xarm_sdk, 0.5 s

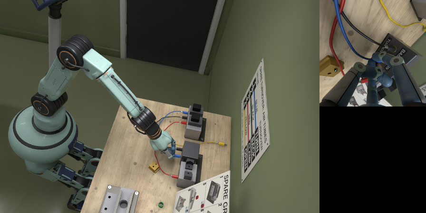R 541 -150 47, 55 -5 -84, 83 -8 55, 15, tips 0 28 100, 8 2 145, -9 2 146. Camera 453 -812 1137, 1 65 -76, 99 10 10
arm.set_servo_cartesian([541.1, -150.1, 47.1, 146.7, 0.1, 84.7])
arm.set_gripper_position(87)
arm.move_thumb(0.0, 28.1, 100.5)
arm.move_index(8.0, 2.2, 145.0)
arm.move_middle(-9.1, 2.3, 145.7)

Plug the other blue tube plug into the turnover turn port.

arm.set_servo_cartesian([561.9, -151.4, 51.8, 146.8, 0.1, 84.7])
arm.set_gripper_position(18)
arm.move_thumb(0.0, 28.0, 101.3)
arm.move_index(-6.5, -2.0, 136.6)
arm.move_middle(5.8, -1.8, 137.6)
